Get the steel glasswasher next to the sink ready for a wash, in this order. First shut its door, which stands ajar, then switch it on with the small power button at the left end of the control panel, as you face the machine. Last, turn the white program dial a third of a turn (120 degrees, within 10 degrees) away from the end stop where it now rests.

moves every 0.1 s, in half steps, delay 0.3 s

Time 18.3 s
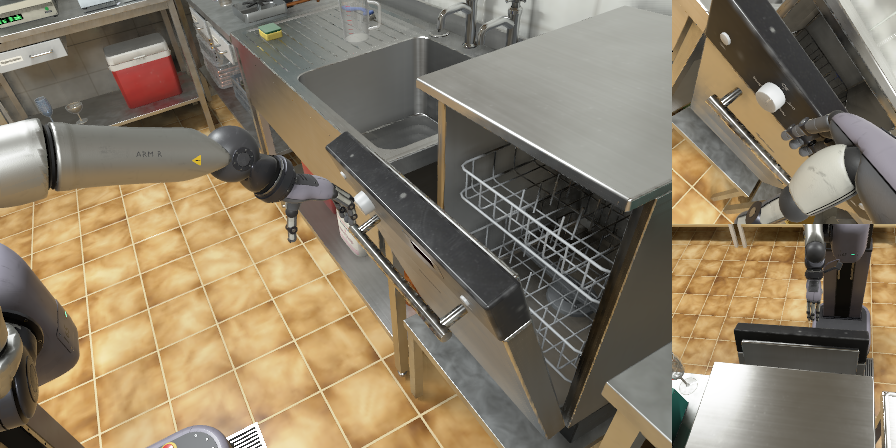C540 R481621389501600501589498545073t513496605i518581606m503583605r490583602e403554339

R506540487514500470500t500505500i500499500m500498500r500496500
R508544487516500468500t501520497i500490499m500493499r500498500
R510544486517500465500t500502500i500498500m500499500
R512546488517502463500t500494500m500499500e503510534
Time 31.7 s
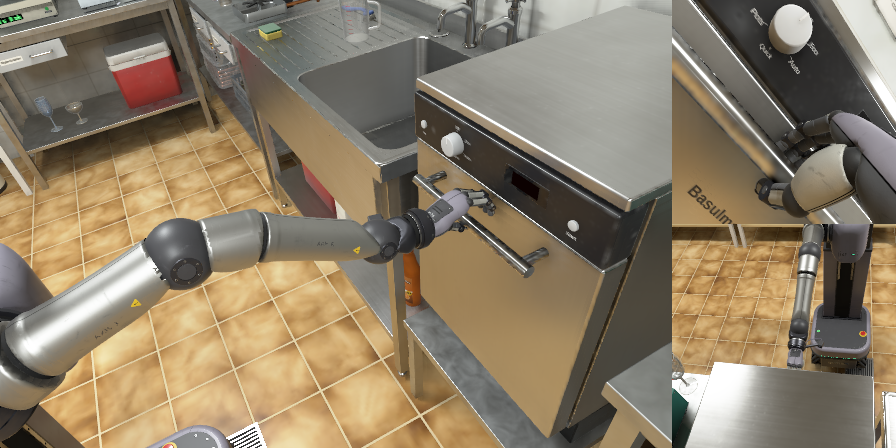C540 R544641408564570531562429532030t513522603i518564605m503563605r489564602e441601360

R479476493t499497500
R466466489
R466466489t500499500
hold
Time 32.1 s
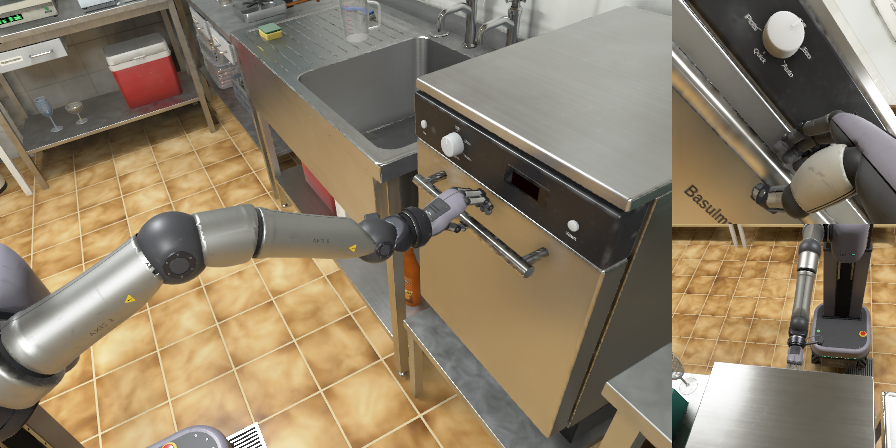C540 R542639407564570531562429532035t513516605i518564605m503563605r489564602e440598359

hold
hold
R502504502
hold
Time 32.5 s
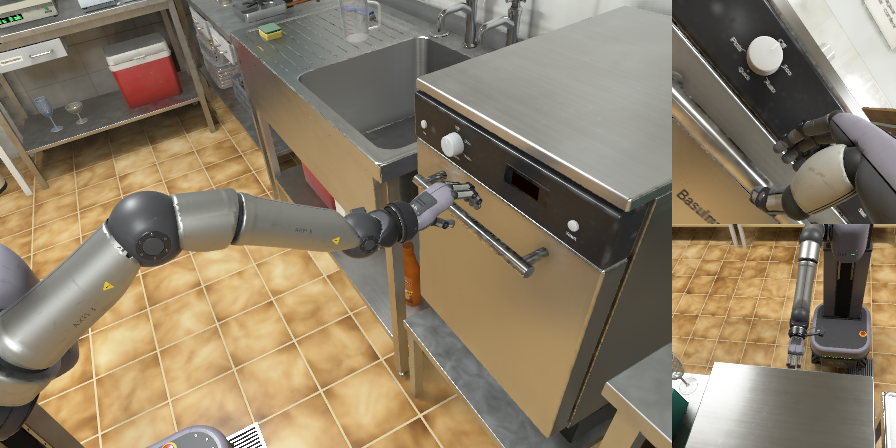C540 R537634405564570531562429532036t513515604i518564605m503563605r489564602e436589359

hold
R499498504495498497500
R493492507491498491500
R487486510486496486500
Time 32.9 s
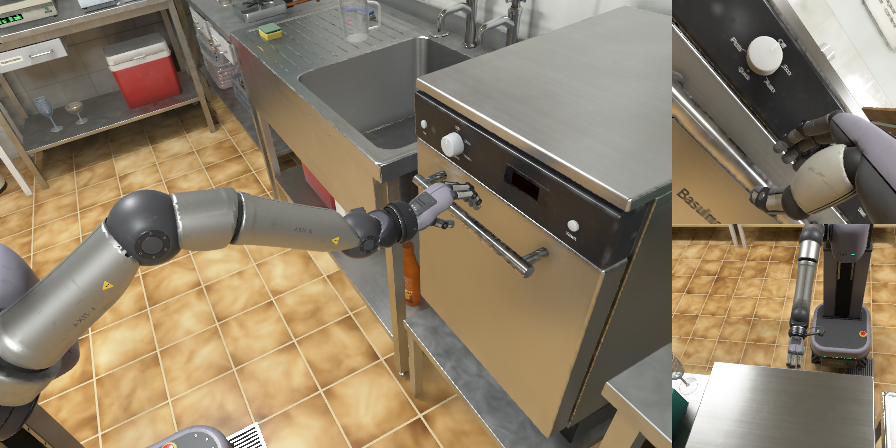C540 R537634405564570531563429532036t513515604i518564605m503563605r489564602e436588359

R484484514483496482500
R482482519481494480500
R481484523479494479500
R480480529476492475500
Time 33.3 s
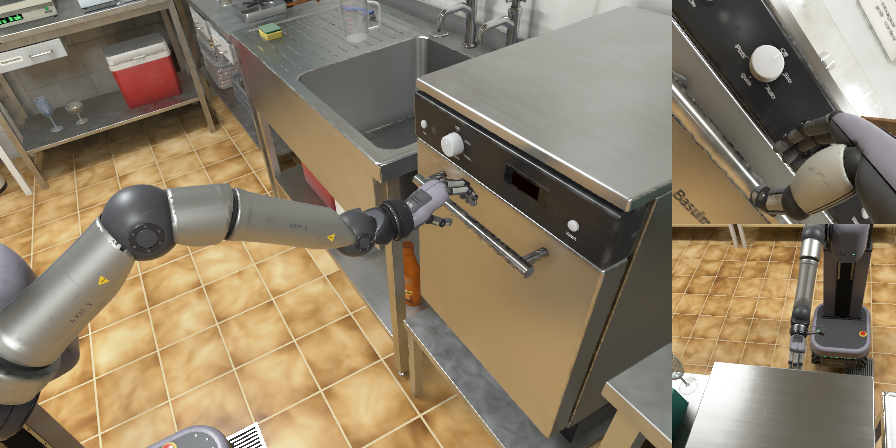C540 R535632405567568528558427537036t513515604i518564605m503563605r489564602e434587360

R477480536474492473500e472480518
R474480542472492472500e474480514
R474482546471492470500e477482509
R475482550471490470500e481484509
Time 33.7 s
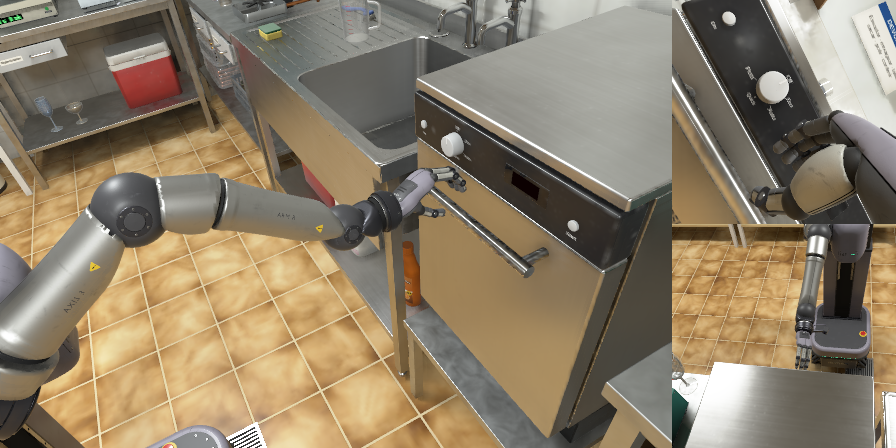C540 R532629409575562523547426548036t513515604i518564605m503563605r489564602e430585364

R475482554469490468500e483488508
R478484556469490468500e487490506
R480486559469490468500e489494506
R482488559471490470500e492496503
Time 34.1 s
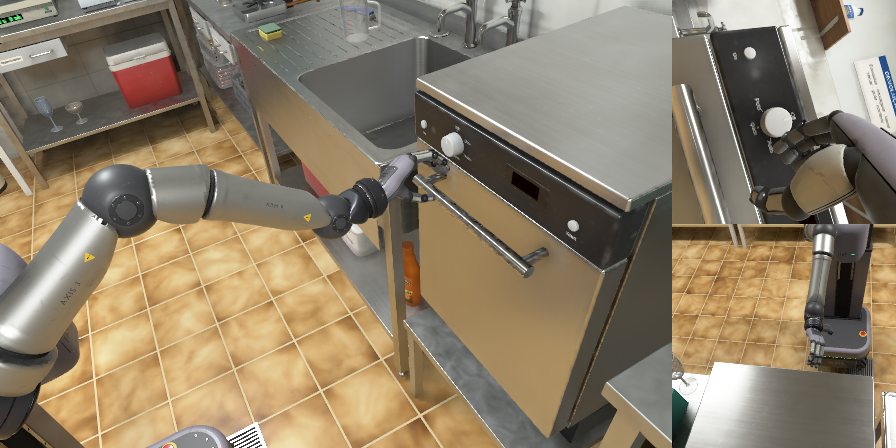C540 R527625416583552518531428562036t513515604i518564605m503563605r489564602e426584368

R486490557471490470500e496498503
R489494552471492470500e500500500
R493498548472492472500e506502497
R496500543474492473500e509502493
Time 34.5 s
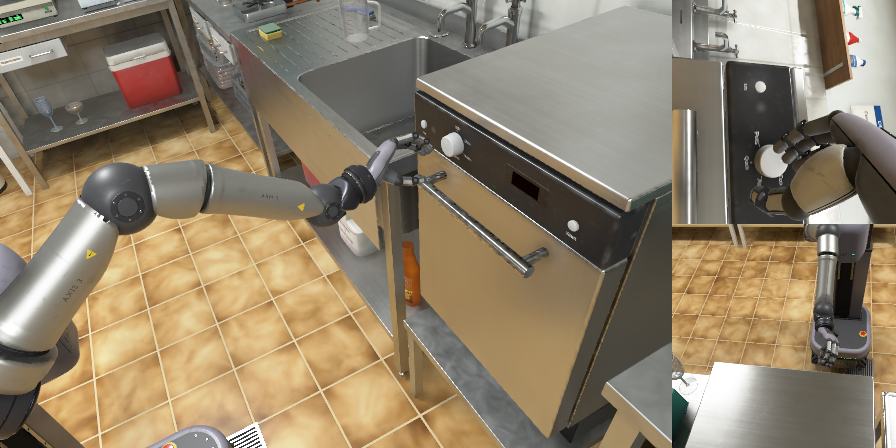C540 R524621425591539515515436575036t513515604i518564605m503563605r489564602e425585370

R501500538476492475500e512504488
R505502534479492477500e516504486
R506504529481494478500e518504483
R507502523483494480500e516500484
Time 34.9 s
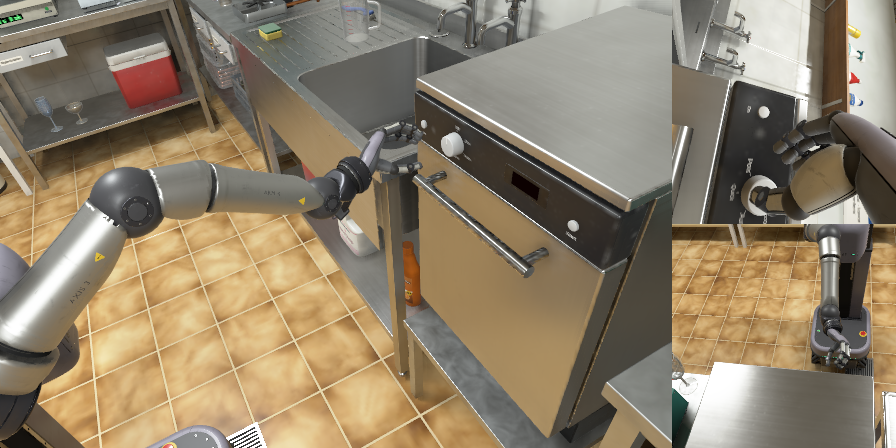C540 R522620432595527514503446584036t513515604i518564605m503563605r489564602e426588371

R507504519486496484500e510498486
hold
R505504509
R503504506498498498500
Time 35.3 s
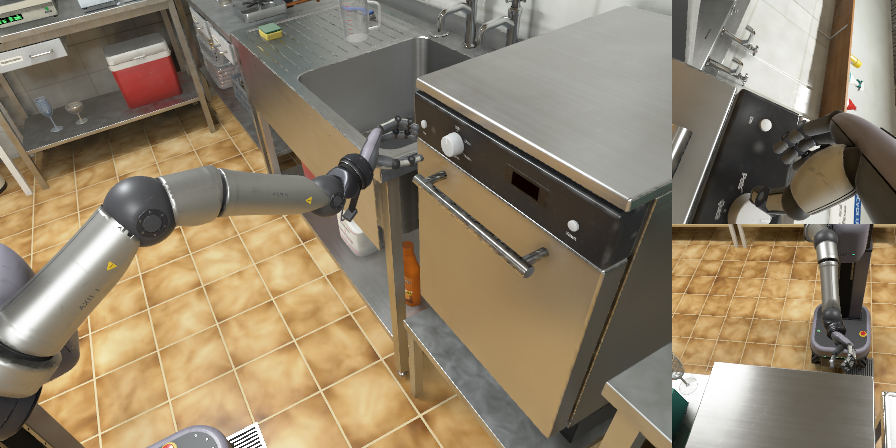C540 R522619436598515516492457590036t513515604i518564605m503563605r489564602e429591370

R503504506
hold
hold
Rt504502500i500503500m500501500
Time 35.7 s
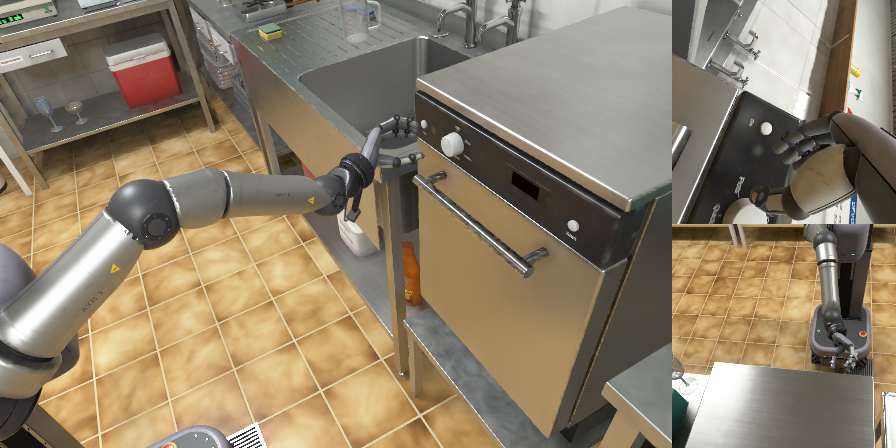C540 R523619437598513516490460591036t513515604i518564605m503563605r489564602e430592370

Rt524514498i501516499m500511502r500504500
Rt541532488i502534493m500532501r499520500
Rt539548474i504548479m500549491r498537495
Rt516554463i504538478m500546484r496546484
Rt493544468i502518487m501532481r497535481
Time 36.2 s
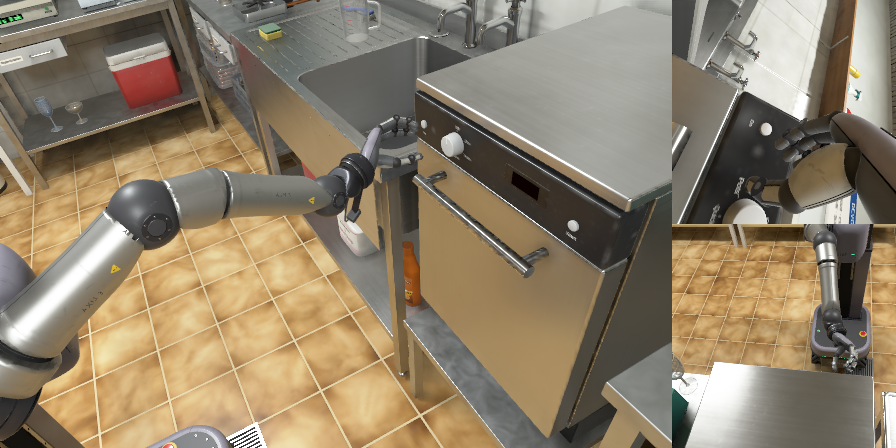C540 R523619437598512517489460591038t528522604i518574605m503571607r489567602e430592370

Rt488525481i501508493r498519486
Rt493510492i500502498m500505495
Rt497498504i501495505m500479513r500494505
Rt494490512i502486512m500433514r502458518
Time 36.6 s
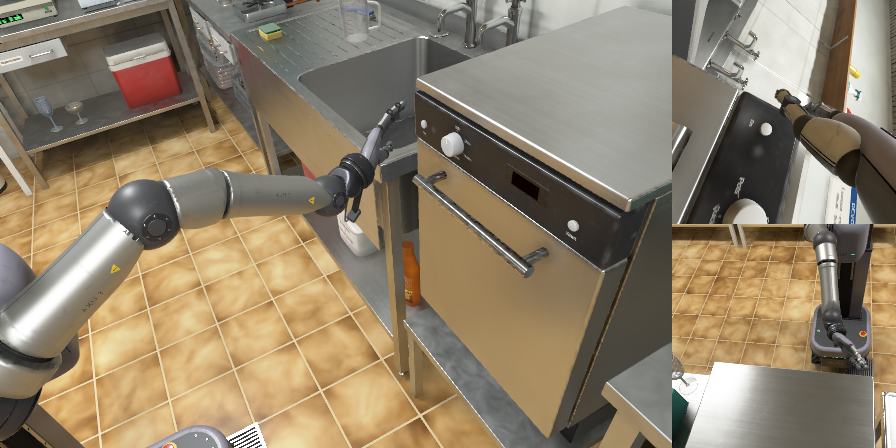C540 R523619437598513517490460591030t557576570i522617585m503622593r486613590e430592370

Rt486485515i502482514m501412480r505421499
Rt480484511i501481512m501435450r506424460
Rt484492504m501474454r506457451
Rt492494502i500492504r502490469
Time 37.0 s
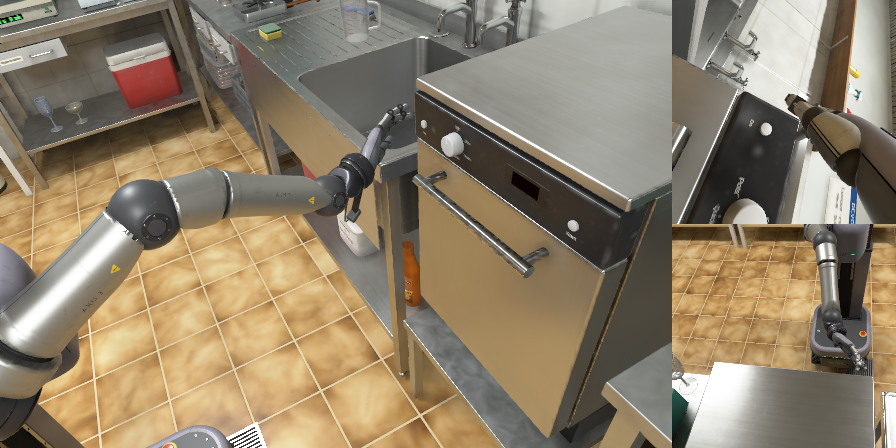C540 R523619437598513517489460591011t547582569i523613589m504598604r486606594e430592370

Rt498498500m500501494r500500491
Rt500497501r500501495
R506506503m500500499
R510508503t500499500
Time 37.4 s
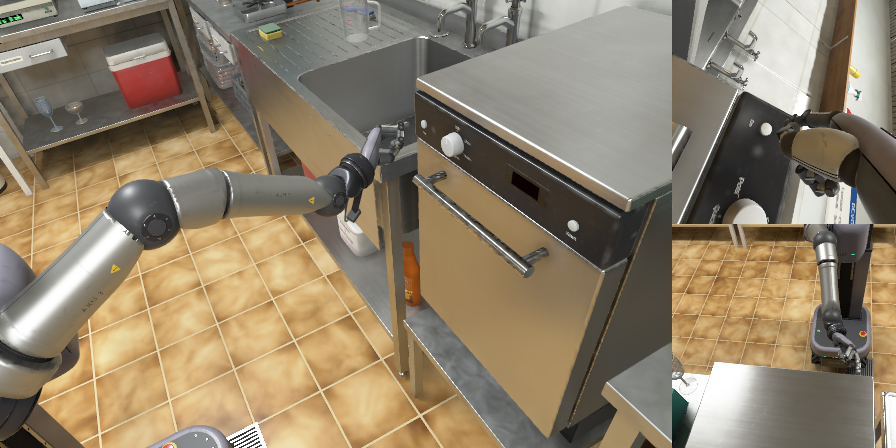C540 R523619437598512517489460591000t528568579i524594602m505533555r492531554e430592370

R513510504
R515510504
R515512504
R517512506
